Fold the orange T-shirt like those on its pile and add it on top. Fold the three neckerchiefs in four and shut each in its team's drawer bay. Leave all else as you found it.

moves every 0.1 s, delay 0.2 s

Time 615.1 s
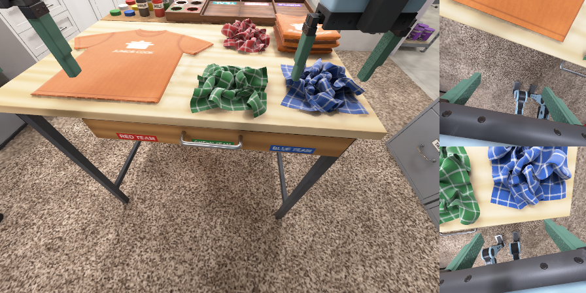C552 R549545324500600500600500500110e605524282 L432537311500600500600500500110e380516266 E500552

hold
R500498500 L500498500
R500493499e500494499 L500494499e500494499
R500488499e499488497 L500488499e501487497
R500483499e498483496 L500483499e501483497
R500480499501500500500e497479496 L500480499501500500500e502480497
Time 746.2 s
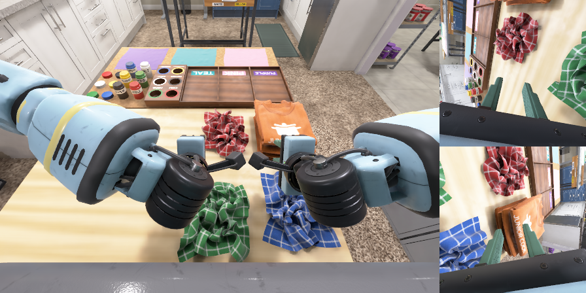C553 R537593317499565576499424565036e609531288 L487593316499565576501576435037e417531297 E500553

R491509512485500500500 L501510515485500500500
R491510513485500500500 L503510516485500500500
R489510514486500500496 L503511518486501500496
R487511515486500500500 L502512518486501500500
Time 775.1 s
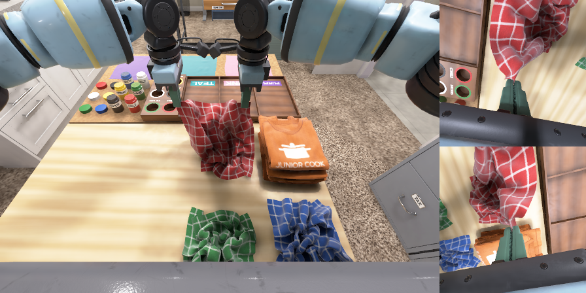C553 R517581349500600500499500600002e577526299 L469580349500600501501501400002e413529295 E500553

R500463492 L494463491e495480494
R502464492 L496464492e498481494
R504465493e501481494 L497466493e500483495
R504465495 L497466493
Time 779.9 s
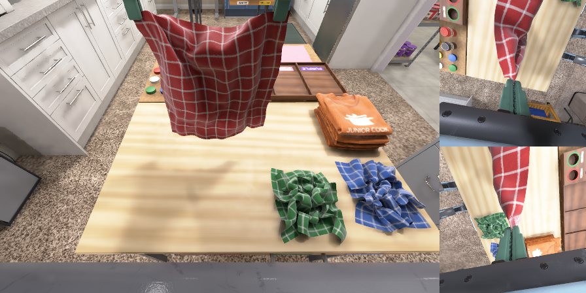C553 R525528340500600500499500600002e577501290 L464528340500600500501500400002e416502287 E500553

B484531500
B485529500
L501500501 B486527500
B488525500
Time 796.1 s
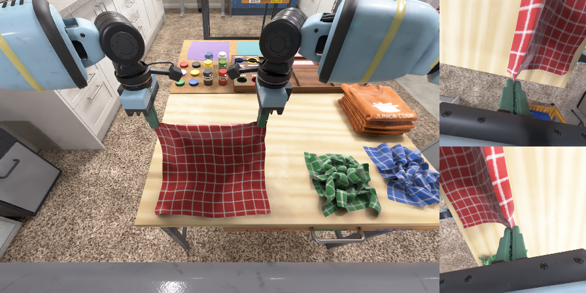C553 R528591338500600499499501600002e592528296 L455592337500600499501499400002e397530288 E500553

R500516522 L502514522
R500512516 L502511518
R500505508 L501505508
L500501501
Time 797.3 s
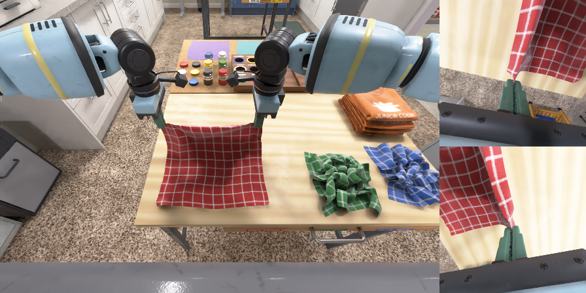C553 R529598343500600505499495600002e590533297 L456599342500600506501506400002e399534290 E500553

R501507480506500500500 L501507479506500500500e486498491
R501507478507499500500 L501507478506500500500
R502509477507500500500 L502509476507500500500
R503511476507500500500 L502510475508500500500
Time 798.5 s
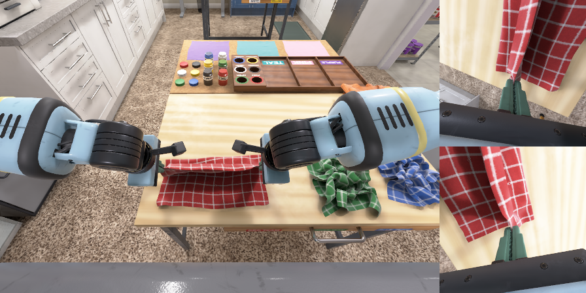C553 R531613314499592539499461592002e604537291 L458613312500592539502539408002e385539281 E500553

R501515487505500500500 L499517486506500501500
R501515488506500500500 L500515487506500500500
R501516489506500500500 L501515488506500500500
R501516491506500500500 L500516491506500500500
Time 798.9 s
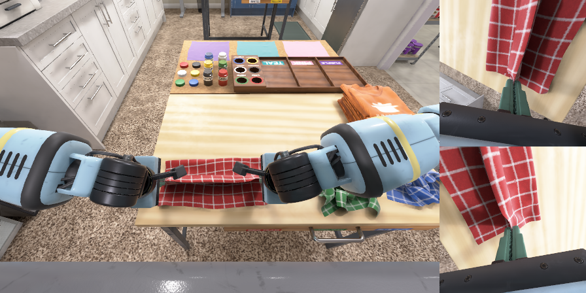C553 R532619309499589546499454589002e604541292 L458619306499589546501546411002e386544282 E500553

R500515492505500500500 L500515494505500500500
R500509495503500500500 L500509497503500500500
hold
R500500500
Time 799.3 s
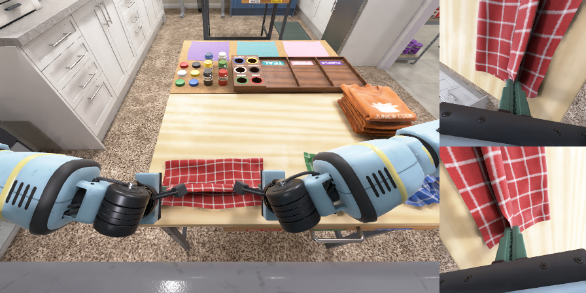C553 R532626305499585553499447585002e602549292 L459626303499585553502553415002e387552282 E500553

L500500500
hold
hold
R500500501
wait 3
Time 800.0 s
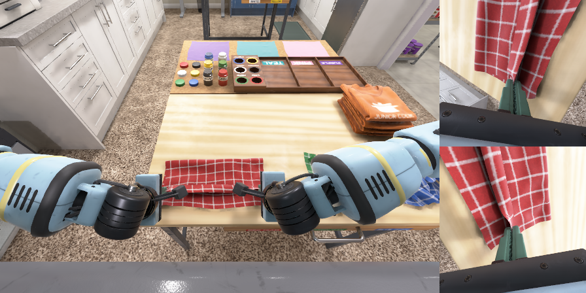C553 R532626305499585553499447585002e602549292 L459626303499585553501553415002e387552282 E500553

R500501499494500499515e500493502 L499501499494500500515
R500501498489500499522e501488501 L499501499489500500522
R500500497487500500500 L499500498487500500500
R500500496486500500500 L500500497486500500500
R500502494486500500500 L501502494486500500500
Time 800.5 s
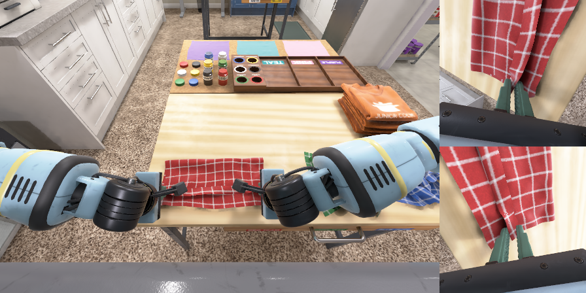C553 R532625305500590544499456590024e602545292 L458626302499590544501544410023e386549282 E500553

R499502493487500500500 L501501493487500500500
R500502491487500500500 L500502490487500500500e501493502
R500502489487500500500 L499503488487500500500
R500502488487500500500 L499503487487500500500
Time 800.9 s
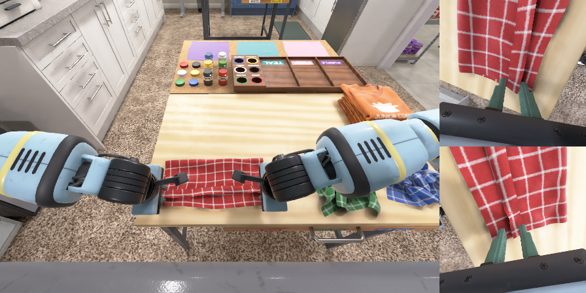C553 R532626302500597524499476597024e603544292 L458626299499597524501524403024e387546282 E500553

R500502488488500500500 L500502488487500499500
R500502486490500500500 L500501487490500500500
R500501484494500500500e500499500 L500501485494500500500
R501500483495500500500e500498500 L500500484496500500500
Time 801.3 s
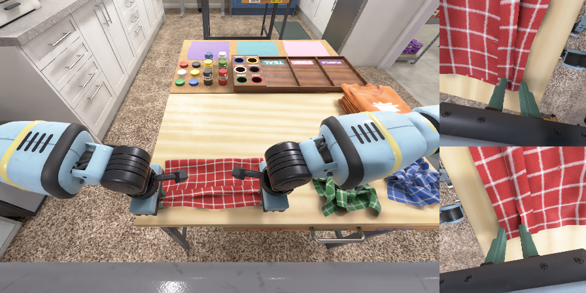C553 R532627296500600506499494600024e604544292 L458627294500600505502505400024e387545282 E500553

R501500484495500500500 L499500485495500500500
R501501487495500500500 L499500489495500500500
R500500491496500500500 L500499493496500500500
R500496495499500500500 L501497496
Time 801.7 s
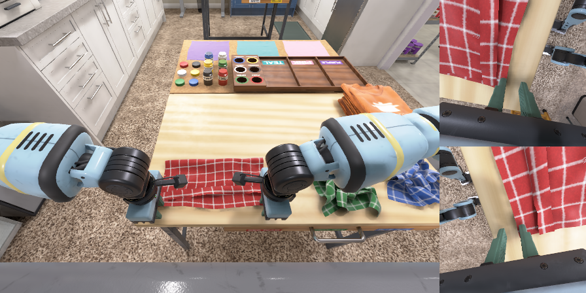C553 R532627290500600499499501600024e604544292 L458627288500600499501499400024e386546282 E500553

R499492498501500500500 L502493500501500500500
R498485502502500500500 L503486502503500500500
R497479504502500500500 L504480504
R496475507502500500500 L505476507502500500500e502483502
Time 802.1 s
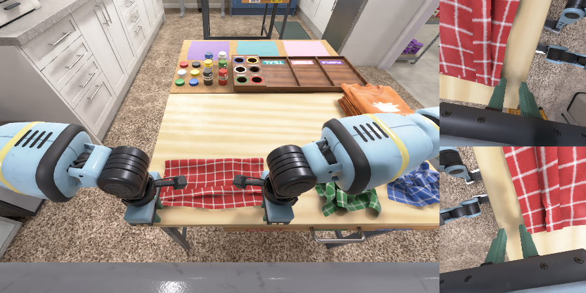C553 R532624288500600497499503600024e604542291 L459624286500600497502497400024e386544282 E500553

R496475508502500500500 L505476510502500500500
R497483506 L502484507
hold
L500500500
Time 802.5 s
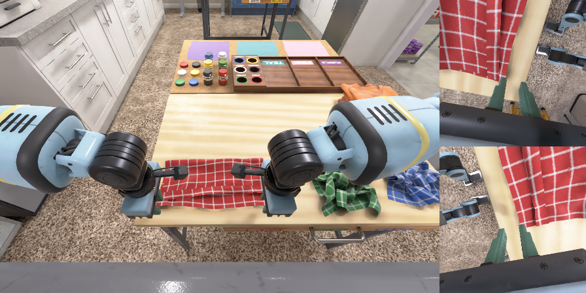C553 R530614291500600500499500600024e604537291 L461615289500600500501500400024e387539282 E500553

hold
R498500503500500500495 L502500502500500500495
R489500514 L510501512
R480501526500500500496 L519503523500500500492
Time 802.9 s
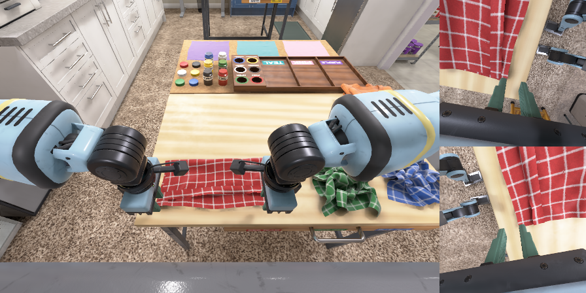C553 R530614291500600500499500600019e604536292 L461614290500600500502500400022e387539283 E500553

R477503528e475500512 L522503527
R478505525500500500495 L521503525500500500496e523500514
R483506522 L517503521501500500500
R488507522 L514505519
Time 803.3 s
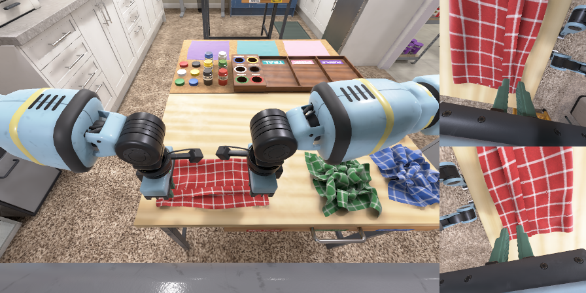C553 R521614302500600499499501600010e594536296 L469615300500600499501499400010e396539289 E500553

R494513520 L508512517
R496516520 L505515517499500500500
R497519515499500500500 L503519514
R498518510499500500503 L502521510499500500503
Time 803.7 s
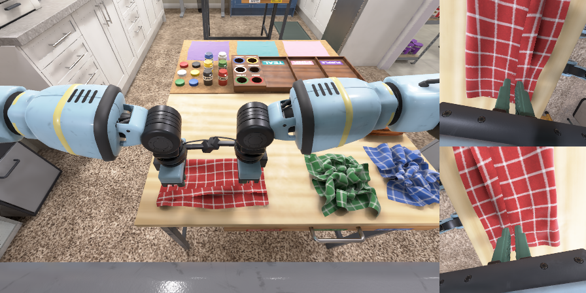C553 R517620311500600499499501600010e589541298 L474620308500600499502499400010e402542292 E500553

R499516505500500500503 L501517505
R500513502500500500503 L500512502500500500497
R501510501500500500495 L500509501
R501506501501500500503 L500506500501500499503
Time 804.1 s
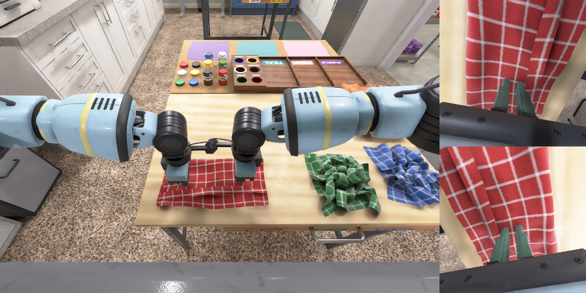C553 R516627314500600498499502600013e586546298 L474628311500600498501498400013e404547293 E500553

R500503499 L500503499
R501502498500500500521 L499502499500500500520
R501502497 L499502498
R501502495499500500531 L499502496500500500510
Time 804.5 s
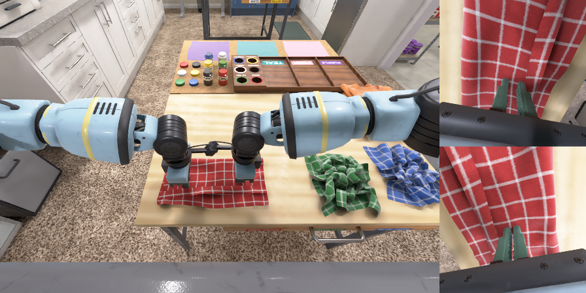C553 R516629314500600499499501600006e586546299 L474629311501600499501499400022e404548293 E500553

R501502494 L498502494
R500502493500500500516 L498502493499500500510
R500502492 L499502492
R500501492499500500510 L499502492499500501510e500498501
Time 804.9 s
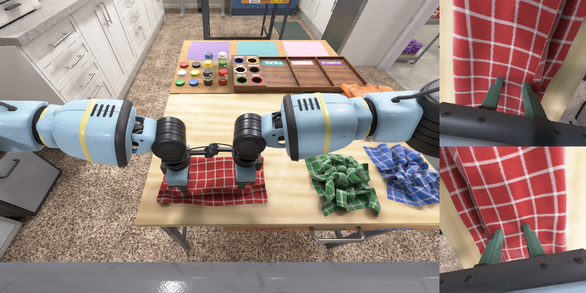C553 R516629312500600499498501600047e587546298 L474629309501600499501499400046e403548292 E500553

R500501491e500498500 L499503491e501498501
R500501492499500500509 L499503491499500500510
R500502491 L500503490
R500502491500500500510 L500503491499500500510
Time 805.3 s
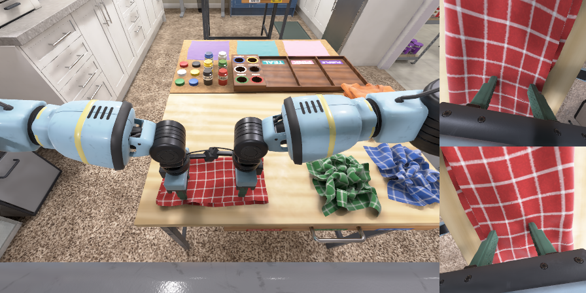C553 R516628308500600499498501600066e587546298 L474629306500600499501499400066e403547292 E500553

R501502491 L499502491
R501502493499501500510 L499502493499500500510
R501502494 L499502493
R501502495499500499510 L499503494499500501510
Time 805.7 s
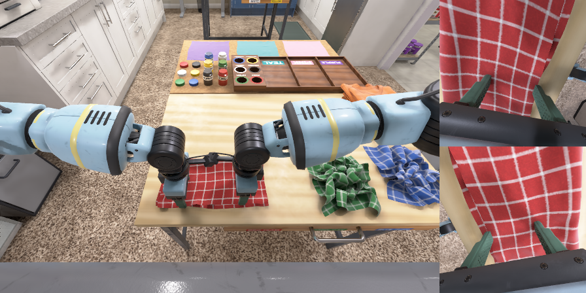C553 R516628305500600499499501600086e588546298 L474628302501600499501499400087e402547292 E500553

R501502495 L499503495
R501501498 L499501498
R500494499499500500500 L499494498499500500500
R500484499500500500500 L500484499
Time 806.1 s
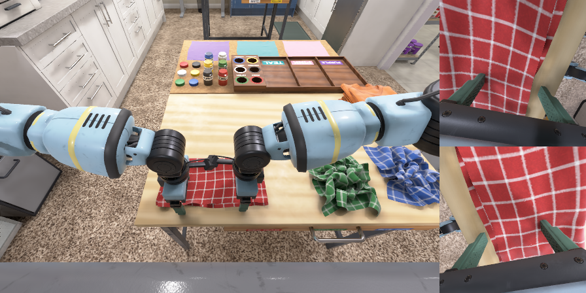C553 R517628303500600499499501600096e588546298 L474629301500600500501500400097e402547292 E500553

R499473499501500500500 L500473501500500500500
R499469499 L500469500501500500500e496480499
R500479500e502485499 L500479500
R500493500500500500500
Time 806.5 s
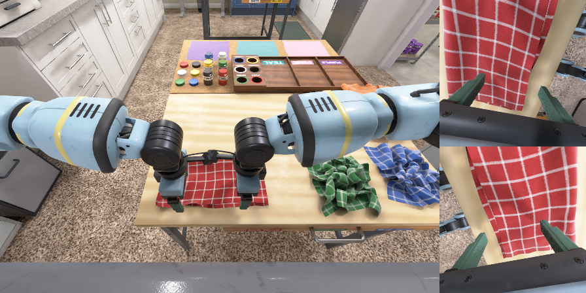C553 R516620303500600500499500600096e589542298 L474620301500600500501500400097e401544291 E500553

hold
hold
R503500499500507500494 L506497513500507500493
R508501497500514500488 L511495525500514500488
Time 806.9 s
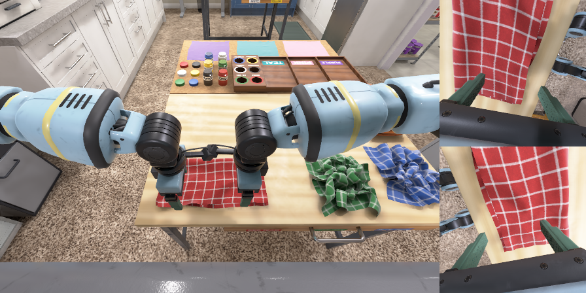C553 R516617303500600500499500600096e590539297 L474617301500600500501500400097e401540291 E500553

R510502496500517500500 L514496529500517500500
R509502496500518500494 L514497529500517500493
R507502496500517500500 L514497528500517500500
R506502496500517500494 L515497526500517500494
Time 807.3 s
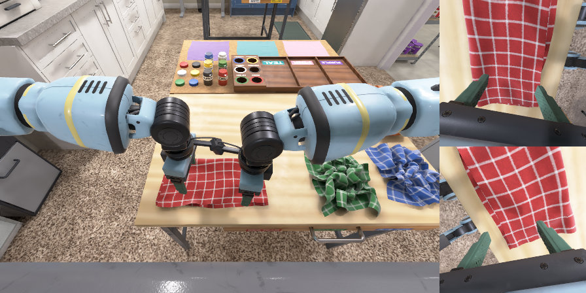C553 R520617302500600500523500597078e593539296 L479615313500600500478500402078e407540294 E500553

R506502497500517500500e505499498 L517498522500517500500
R506502497500517500494 L518499520501517500494
R506501497500517500500 L518500518501517500500
R506502498500517500494 L518500515500517500494
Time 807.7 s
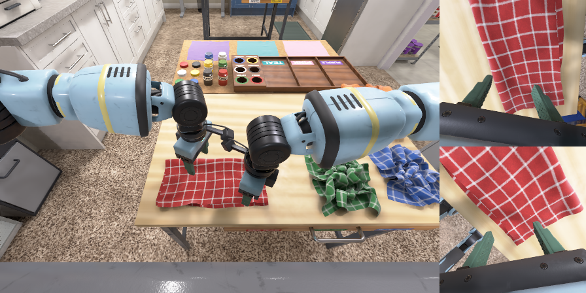C553 R523618300500600500547500588066e596540295 L486614323500600500453500412066e416541297 E500553

R505502499500517500500 L518500510500517500500
R504502498500517500500 L519500506501517499500e519499504
R504502498500516500500e503500499 L521501503501517499500
R504502499500516500495 L523501501500517500495
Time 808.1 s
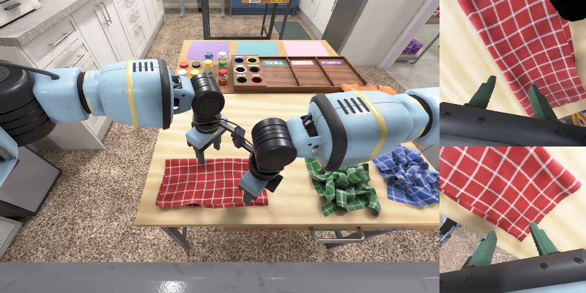C553 R525619299500600500569500573060e598541294 L494614328500600500432500427060e425541299 E500553

R503501500500517500500 L528503501500517500500
R503502500500517500500 L532505501500517500500
R503503501500517500500 L533506501500517500500
R503503500500517500494 L532508501501516500494
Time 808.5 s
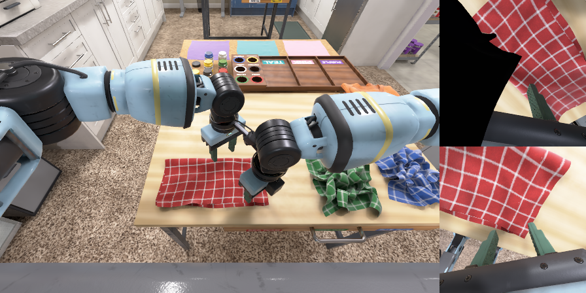C553 R526619299500600500585500553055e600541294 L507615328500600499415500447055e437543300 E500553

R503503500500517500500 L532509501501517500500e533506497
R502503500500517500500 L532508501500517500500e534505495
R502503499500517500500 L529508501500517499500e531508494
R502504500500517500494 L524509500500517499494
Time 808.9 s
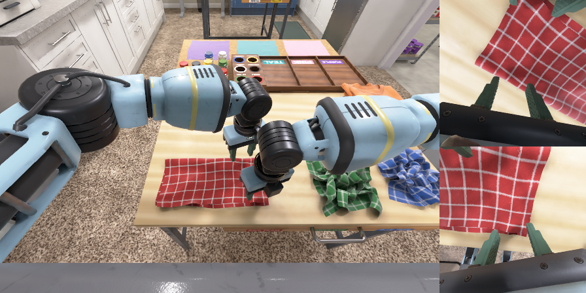C553 R528620299501600500596499529049e601543293 L521618329500600500404499471049e452546299 E500553

R502505500500517500500 L516510500501516500500
R502505500500515500500 L510510500501515500500
R501505500500509500500 L504509501500510500500
R500508500 L501510500
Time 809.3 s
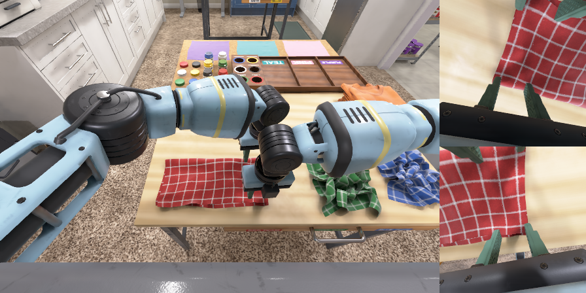C553 R528622299501600500600499506043e601545293 L528622329500600500400500493043e460550297 E500553

R499511500e498503501 L500511501
R499512500e498504501 L500511502
R500510500e499505500 L500509501
R501508499e500504500 L500507500
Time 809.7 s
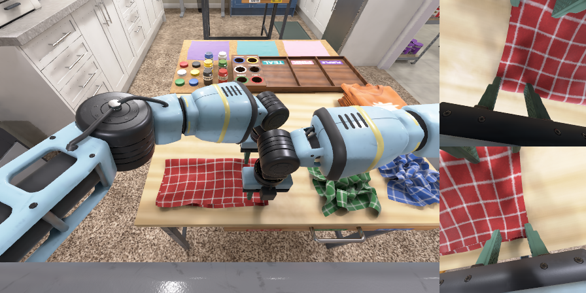C553 R528627299501600500600499501043e601547293 L529628330500600499400500499043e462554296 E500553

L500505500
hold
R500503500500500500496 L500504500500500500497
hold
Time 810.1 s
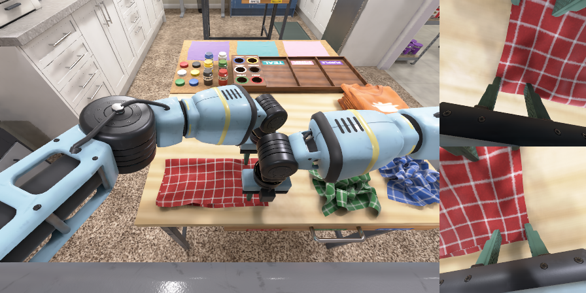C553 R528628299500600500600500501043e601548293 L529628330500600500400500499042e462555296 E500553

L500504499
L500504499500500501497
hold
hold
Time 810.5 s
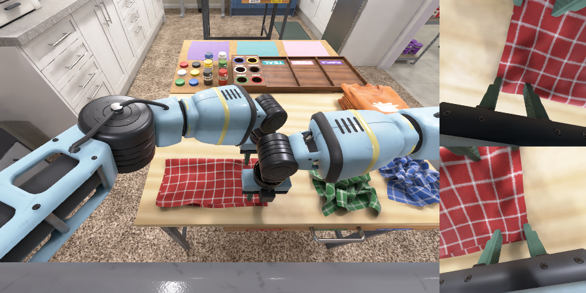C553 R528628299500600500600500501039e601548293 L529628330501600500400501499037e462554296 E500553

R500503500500500500496 L499504500499500500497
hold
hold
R500503500
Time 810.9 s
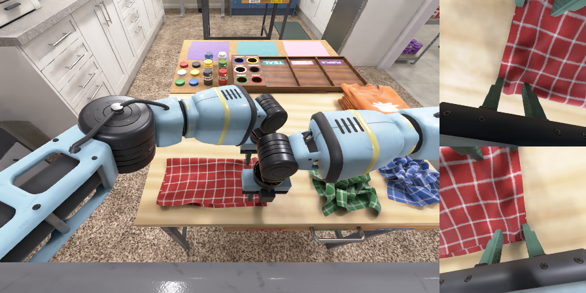C553 R528628299500600500600500501036e601548293 L529628330501600500400501499034e462555296 E500553

R499503500499500500496 L499504500500500501497
hold
R499503500500500500497 L498504500
hold
R500503500500500500497 L498504500500499500496
